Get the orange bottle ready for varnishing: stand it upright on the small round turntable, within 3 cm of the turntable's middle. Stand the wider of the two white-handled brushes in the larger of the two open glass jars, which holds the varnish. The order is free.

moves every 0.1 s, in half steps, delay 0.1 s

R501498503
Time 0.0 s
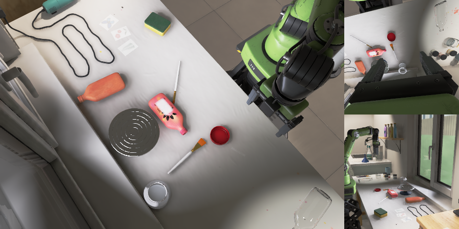C567 R568676324501600501560500420094e597624382

R493502503
R484512501
R469530496500498500500
R454550490
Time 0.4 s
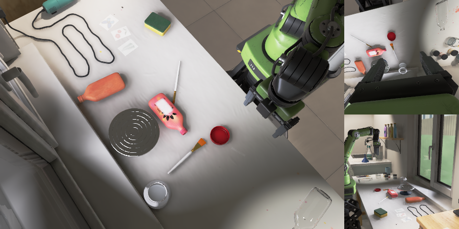C567 R566678323501600501561500420094e596624382

R437570486500496500500
R423584488
R419596488497496501500
R420604486497496501500
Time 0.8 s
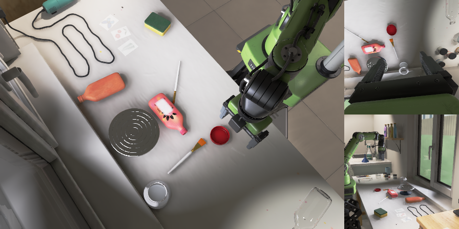C567 R550697320501600501563500422094e585632374

R424610484499494502500
R424612487
R429612487499496502500
R434612486
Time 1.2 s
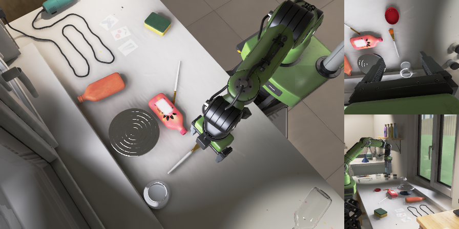C567 R536718317501600501565500424094e575642368

R440614485497496501500
R441614486497496501500
R448606491499496502500
R457590492499496502500
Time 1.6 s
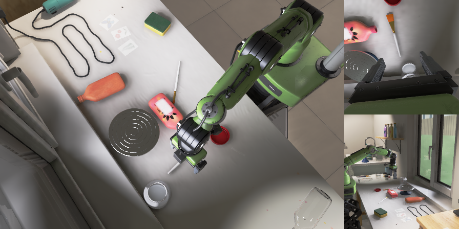C567 R522745313502600501567500426094e562666360

R470566494
R481544496
R488524499
R496508502499498502500
